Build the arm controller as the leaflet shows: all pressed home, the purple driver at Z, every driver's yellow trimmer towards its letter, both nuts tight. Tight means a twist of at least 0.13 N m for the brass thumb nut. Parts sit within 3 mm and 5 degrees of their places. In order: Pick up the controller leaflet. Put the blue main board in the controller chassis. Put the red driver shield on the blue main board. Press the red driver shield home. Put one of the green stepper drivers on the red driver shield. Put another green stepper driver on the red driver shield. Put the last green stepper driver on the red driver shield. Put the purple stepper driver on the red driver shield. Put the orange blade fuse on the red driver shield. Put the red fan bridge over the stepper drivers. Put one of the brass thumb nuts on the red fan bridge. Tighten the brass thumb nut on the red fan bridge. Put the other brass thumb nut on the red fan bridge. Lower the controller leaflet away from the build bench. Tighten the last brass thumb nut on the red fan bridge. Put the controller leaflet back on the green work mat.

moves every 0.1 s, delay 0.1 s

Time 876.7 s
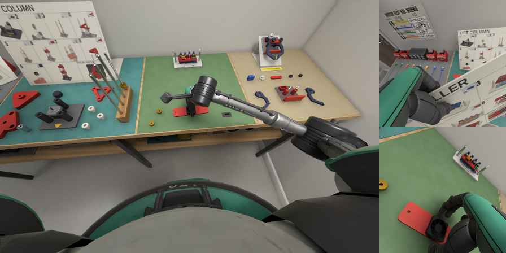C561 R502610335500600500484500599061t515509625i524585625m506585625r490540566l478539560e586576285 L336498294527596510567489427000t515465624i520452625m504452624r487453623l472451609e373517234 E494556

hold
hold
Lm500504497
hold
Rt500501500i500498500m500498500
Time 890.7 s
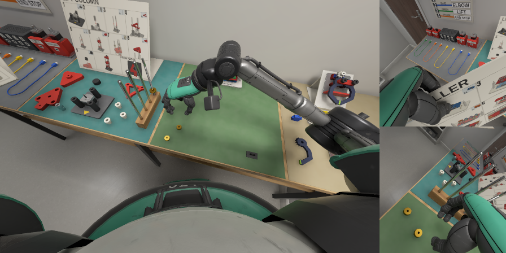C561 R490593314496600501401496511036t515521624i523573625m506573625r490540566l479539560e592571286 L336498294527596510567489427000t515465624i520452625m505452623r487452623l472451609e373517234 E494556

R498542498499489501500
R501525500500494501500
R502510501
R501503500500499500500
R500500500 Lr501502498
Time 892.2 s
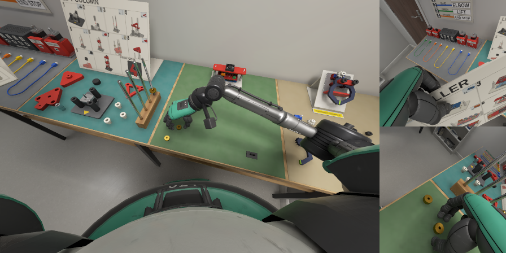C561 R489612313495600500400495499036t515521624i523573625m506573625r490540566l479539560e591576282 L336498294527596510567489427000t515465624i520452625m505452623r487452622l472451609e373517234 E494556

hold
hold
hold
Rt500499501
hold
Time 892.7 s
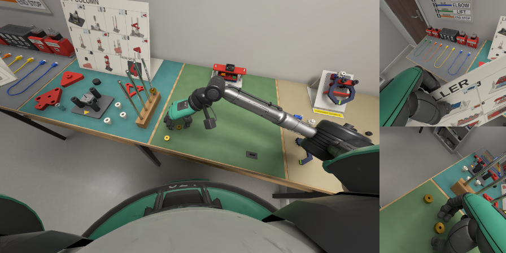C561 R489612313495600500400495499036t515522624i523573625m506573625r490540566l479539560e591576282 L336498294527596510567489427000t515465624i520452625m505452623r487452622l472451609e373517234 E494556

hold
hold
Rt500503500i500498500m500498500
Rt500505500i500495500m500496500 Lm500505498
Rt500506500m500496500
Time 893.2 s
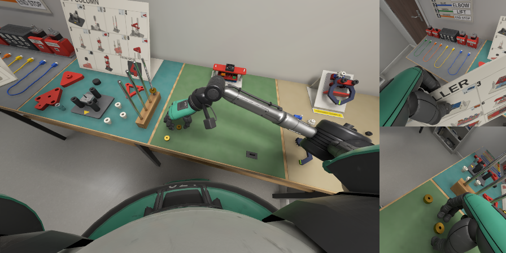C561 R489612313495600500400495499033t515522625i523570625m506571625r490540566l479539560e591576282 L336498294527596510567489427000t515465624i520452625m504452623r487452622l472451609e373517234 E494556

Rt500506499i500495500m500496500
Rt500507499i500495500m500496500
Rt500506499i500495500m500496500
R500500500i500495500m500496500
Rt500504500i500495500m500496500
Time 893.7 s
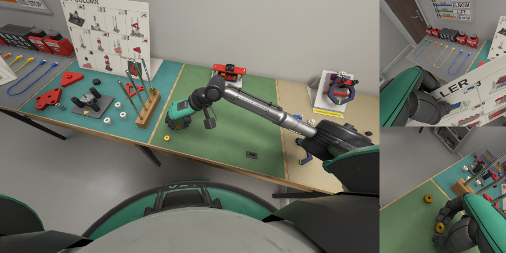C561 R490612313495600500400495499020t515529624i524563625m506565625r490540566l479539560e591576282 L336498294527596510567489427000t515465624i520452625m504452624r487452622l472451609e373517234 E494556

Rt500503500i500495500m500496500
Rt500498500i500500499m500496500
Ri500501499m500496500
Rt500502500i500498500m501500500
Rt501509498i499495499m500499499r500500499l500500499
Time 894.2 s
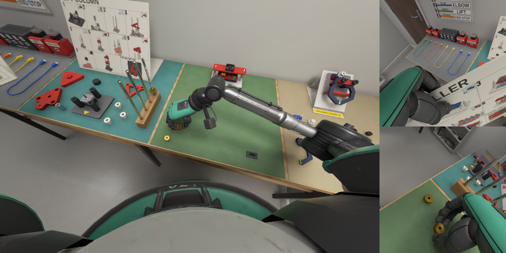C561 R489612313495600500400495499018t515528624i524561625m506560625r490540566l479539560e591576282 L336498294527596510567489427000t515465624i520452625m504452624r487452622l472451609e373517234 E494556

Rt501512497i499493498m500498498r500500497l500500497
Ri499494498m499496498l501500497
R500496500r500500497
R500491500r500500497l501501498
R500481500t501509498r500500497l500500498
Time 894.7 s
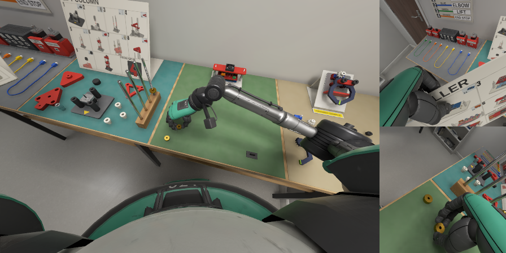C561 R490610313495600500400495499015t515531624i524560625m506560625r490540562l479540556e591575282 L336498294527596510567489427000t515465624i520452625m504452624r487452622l472451609e373517234 E494556

R500470500r500500497l500500498
R500454501500501500500r500500497l500500498
R503444505500502500500e499481518
R512453522500504500500t501510498r500501497l500501498
R522469540500505500500t501511497i499493498l500501498
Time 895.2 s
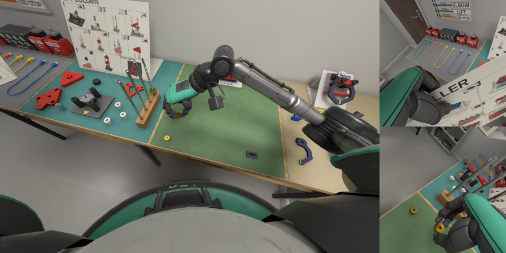C561 R492587318495600501400495502015t515531624i524560625m506560625r490540558l479540553e592567289 L336498294527596510567489427000t515465624i520452625m504452624r487452622l472451609e373517234 E494556

R529482551499504500500t501513496m500496498
R532490555500504500500r499501499l500501499
R533495556500505500500i498492498
R533497556500505500500t502511497r499501499
R532500556500505500500
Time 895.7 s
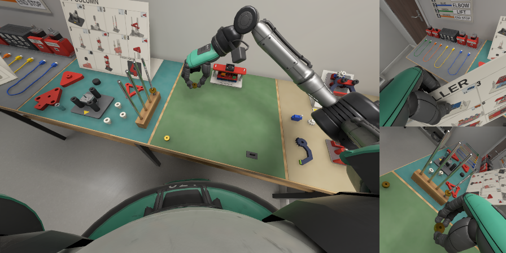C561 R508582347494600500401495511014t514531624i524560626m506561625r490542556l478542551e592561292 L336498294526596510567489427000t515465624i520452625m504452624r487452622l472451609e373517234 E494556

R530502558501505500500
R531506557501505499500
R532509556501506499500
R533511555501506500500
R533512552501505500500
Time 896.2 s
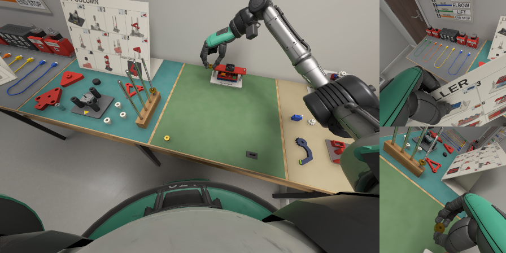C561 R526585378494600500402494521014t515531624i524560626m506561624r490542556l478542551e583555301 L336498294526596510567489427000t515465624i520452625m504452624r487452622l472451609e373517234 E494556

R524509539501504499500
R513504524
R505501511502502499500
hold
R501500500501500499500
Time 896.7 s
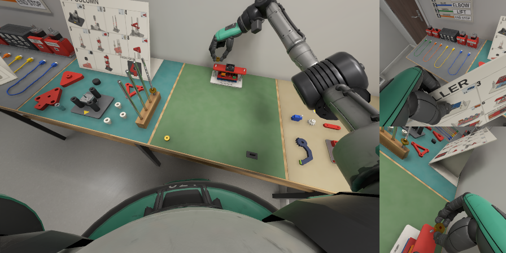C561 R533588390494600501403494525014t515531624i524560626m506561624r490542556l478542551e575549306 L336498293527596510567489427000t515465624i520452625m504452624r487452622l472451609e373517234 E494556

hold
hold
R498505499499500500500
R498509498498500501500
R499509498498500501500
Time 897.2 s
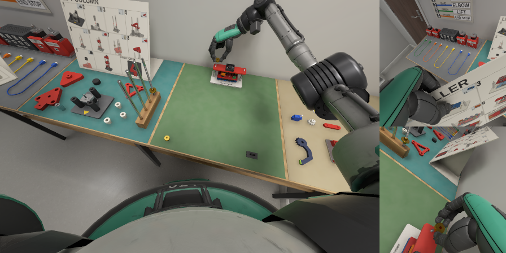C561 R532590390494600500403495525014t515531624i524560626m506561624r490542556l478542551e574550306 L336498294527596510567489427000t515465624i520452625m504452624r487452622l472451609e373517234 E494556

R500505500
hold
R500500500
hold
hold
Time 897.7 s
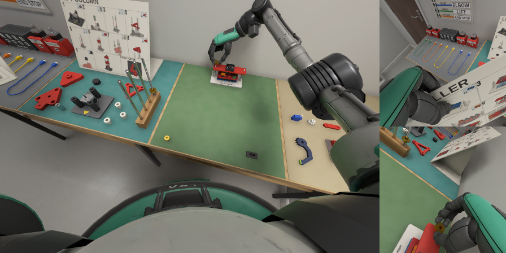C561 R532592390494600499403494525014t515531624i524560626m506561624r490542556l478542551e573550306 L336498294527596510567489427000t515465624i520452625m504452624r487452622l472451609e373517234 E494556

hold
R501501500501500501500
R502502500501500502500
R501503499i498491497m500496499r500501500
R501504499
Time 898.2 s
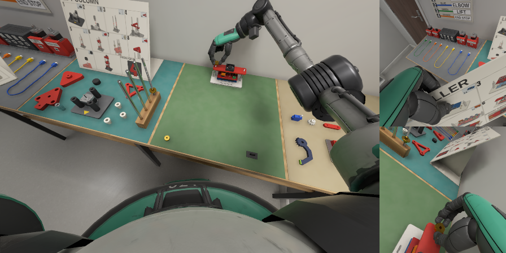C561 R532593390492600500403493525014t515531624i524560626m506561625r490542556l478542551e574551306 L336498294527596510567489427000t515465624i520452625m504452624r487452622l472451609e373517234 E494556

R500504500
R500504500
hold
hold
hold
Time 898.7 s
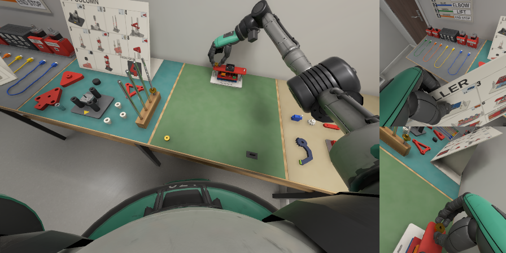C561 R532594390492600500403493525014t515531624i523560626m506561625r490543556l478542551e573551305 L336498294527596510567489427000t515465624i520452625m504452624r487452622l472451609e373517234 E494556

hold
R501500500501510499500t503513496i499490496m500495498
R501500500501522497500t503514496m500494498e528514485
R501500499501533498500
R501500499500540499500
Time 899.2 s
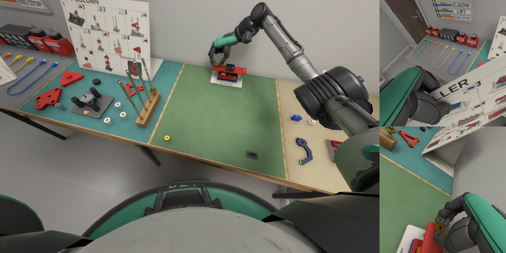C561 R532594390496600502415495552014t515532624i524559625m506561625r490543556l478542551e583556300 L336498294527596510567489427000t515465624i520452625m504452624r487452622l472451609e373517234 E494556

R501500499500543500500
R500500499501544500500
R500500499501544500500
R500500499500544500500
R500500500500544500500
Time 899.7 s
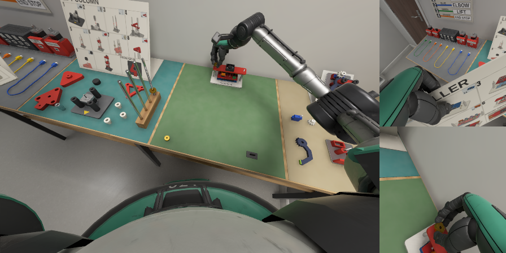C561 R532594390499600505479495598014t515532624i525560625m506561625r490543556l478542551e588560296 L336498294527596510567489427000t515465624i520452625m504452624r487452622l472451609e373517234 E494556

R500500500500545500500
R499500500500545499500
R500500500500544499500
R500500500500544499500e459493516
R499500500499545499500
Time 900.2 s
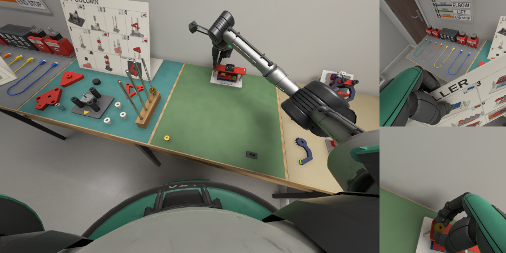C561 R532594390502600505558495581014t515532624i524559625m506561625r490543556l478542551e571561302 L336498294526596510567489427000t515465624i520452625m504452624r487452622l472451609e373517234 E494556

R499500500499545499500
R499500500499542499500
R499500499499532499500
R500500499500521499500
R500499499500510500500
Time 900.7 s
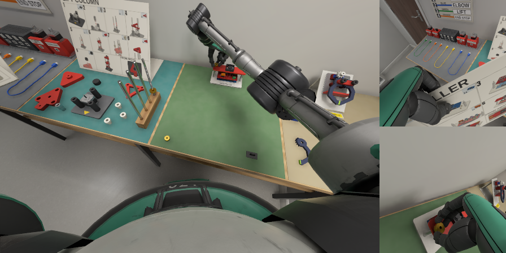C561 R532595390505600502595495529013t514532624i524559625m506561625r490543556l478542551e548552307 L336498294526596510567489427000t515465624i520452625m504452624r487452622l472451609e373517234 E494556

hold
hold
hold
Rt503510497i498492497m500495498
Rt501503499i499497499m500498499
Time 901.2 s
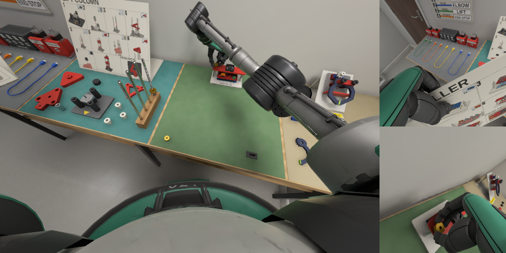C561 R532595390505600502596495527014t515532624i524559625m506561625r490543556l478542551e547552307 L336498294527596510567489427000t515465624i520452625m504452624r487452622l472451609e373517234 E494556

Rt500499500i500501500m500501500
R500500499t500499500i500501500m500501500
Rt500498500i500501500m500502500
R500500499t500497500i500502500m500502500
Rt500494500i500507500m500506500r500499501l500499501
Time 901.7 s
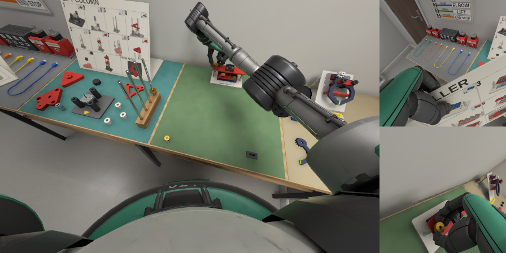C561 R532595390505600502596495527019t515529624i525562626m506564626r490543556l478542551e547552308 L336498294527596510567489427000t515465624i520452625m504452624r487452622l472451609e373517234 E494556

Ri500509499m500507499r500499504l500500503
Ri499507499l500499503
Ri499502500m500502500r500499507l501498506
R501499500500498500500
R501498500500489500500r500499504l500500503
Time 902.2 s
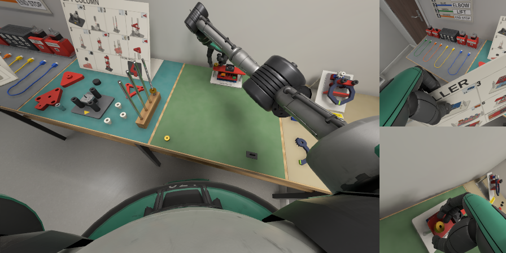C561 R532595390505600502596495528031t514524624i524570625m506570625r490541564l479539558e547552307 L336498294527596510567489427000t515465624i520452625m504452624r487452622l472451609e373517234 E494556

R501496499500476500500r500500502l500500502
R501496499500463500500e549518492
R502496499500454500500r500500501
R502498499499450500500
R501498499500449501500
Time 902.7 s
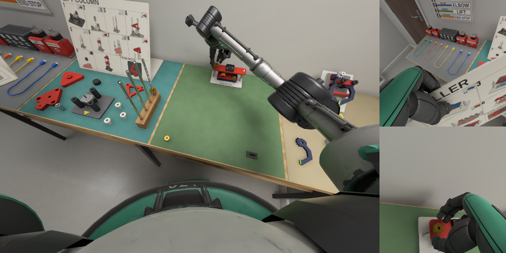C561 R532593390504600504555495583031t514524624i524570625m506570625r490540566l478539559e571560302 L336498294527596510567489427000t515465624i520452625m504452624r487452622l472451609e372517234 E494556

R501499499500449501500
R501499500500449501500e538496486
R502499501500449501500
R502499501500449501500
R502498501500450502500
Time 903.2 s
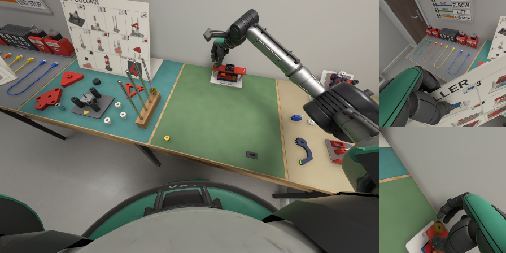C561 R532593390500600504463496593031t515524624i524570625m506570625r490540566l478539559e589559296 L336498294527596510567489427000t515465624i520452625m504452624r487452622l472451609e372517234 E494556

R502498502500451502500
R502499502500451502500
R501502502500453501500
R500503501500464501500
R499504500500478501500
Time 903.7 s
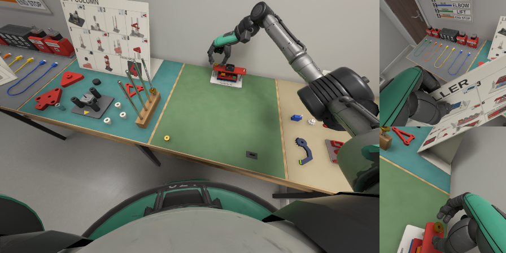C561 R532594390495600501406495534031t515524624i524570625m506570625r490540566l478539559e578553304 L336498294526596510567489427000t515465624i520452625m504452624r487452622l472451609e373517234 E494556

R500502499500489501500
hold
hold
hold
Rt500501500i500499500m500498500
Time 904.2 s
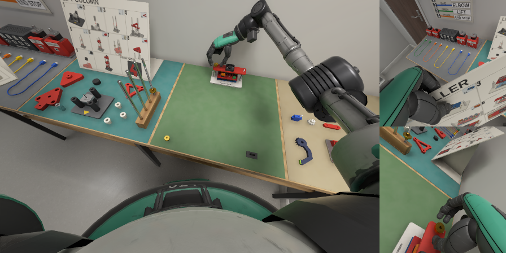C561 R532594390494600501403494525031t515524624i524570625m506570625r490540566l478539559e574551305 L336498294526596510567489427000t515465624i520452625m504452624r487452622l472451609e373517234 E494556

Rt500507500i500493500m500493500
Rt500508500i500492500m500492500
R501500499t501504499i500498499m500498499r500500499
Rt500499500i500499500m500499500r501500500
Ri500498500m500498500
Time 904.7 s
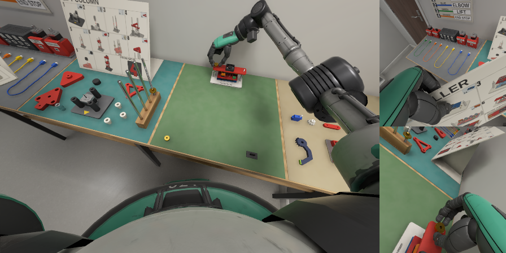C561 R532594390494600501403494525020t515530624i524564625m506564625r490540566l478539559e575551305 L336498294527596510567489427000t515465624i520452625m504452624r487452622l472451609e373517234 E494556

Rt501504499m500497499r500500499l501500499
Rt501511498i499495499m500494498r499500497l501500497
Rt502515496i499494498m500493497
Rt501510497i499496498m500495498r500500497l501500497
Rt501511497i499495498m500493498r500500497
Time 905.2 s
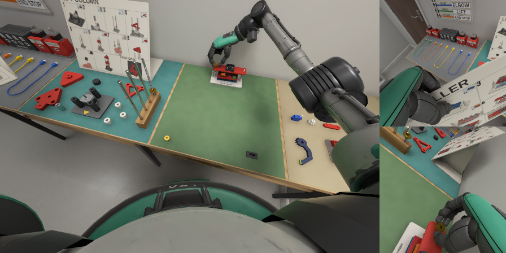C561 R532595390494600501403494525014t515532624i524561625m506562625r490540563l479539556e574551305 L336498294527596510567489427000t515465624i520452625m504452624r487452622l472451609e373517234 E494556

Rt501508498i499496499m500494498l501500498
R500500500500501499500r500500497l500500498
R501500500500508499500l500500498
R501500500500518500500r500501497l500500498
R502500500500530500500
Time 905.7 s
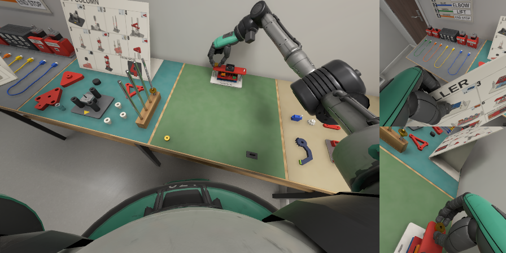C561 R532595390496600501407495537015t515532624i523561625m506562625r490540559l479539553e579554303 L336498294527596510567489427000t515465624i520452625m504452624r487452622l472451609e373517234 E494556

R501500499500539500500t500511497i499495499l500501499
R501500499501543500500t500512496i499494498m499493497r500501499l500501499
R501500499501544501500t500513496i499493498l500501499
R500500499500544501500r499501499l500501499
R500500500500544500500m500492497r499501499l500501499
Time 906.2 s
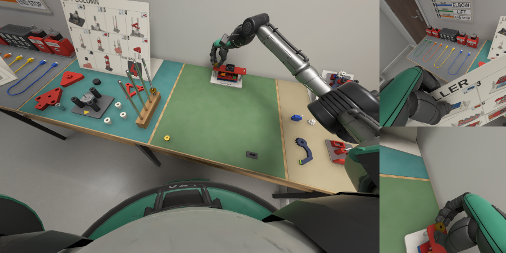C561 R532595390498600505460495592014t515533623i524561625m506562625r490542557l478541551e589559295 L336498294527596510567489427000t515465624i520452625m504452624r487452622l472451609e373517234 E494556

R500500500500544500500e487502506
R500499500500544500500
R500499501500545500500
R500500501500545500500
R500500501500544499500
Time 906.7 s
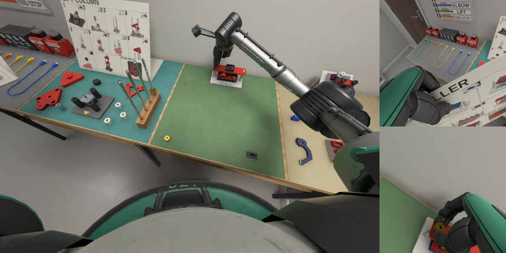C561 R532595390501600505541495591014t515532624i524561625m506562625r490542556l478541551e577561300 L336498294526596510567489427000t515465624i520452625m504452624r487452622l472451609e373517234 E494556

R500500500500544499500t500511496i499495498m500494497r500501499
R500500500500544499500t500509497i499496498m500495498e452486515
R500500500500543500500t500509498i499497499
R500500499500534500500t501510497i499496499
R500500499499522499500
